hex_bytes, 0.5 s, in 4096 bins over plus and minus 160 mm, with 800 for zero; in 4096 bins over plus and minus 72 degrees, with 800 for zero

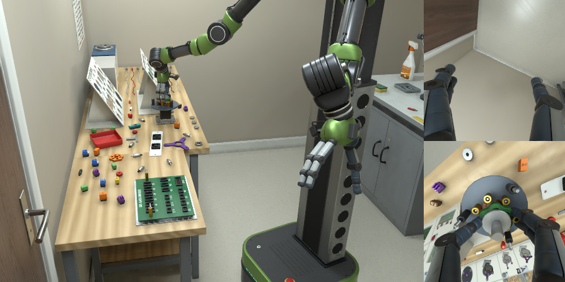R -237 722 2018, 1 100 1, -25 2 -97, 47, tips 0 -25 145, 12 34 147, -12 43 147. L 263 469 764, -15 88 -46, 87 33 35, 126, tips 0 75 145, 12 -74 147, -12 -74 147. Base. Camera 1654, 0 43 90, 100 -1 0

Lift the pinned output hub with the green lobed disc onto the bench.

800800800800800800B5E80080080080081D80E800864801800800800800800800000800800800800800800800800800800800800
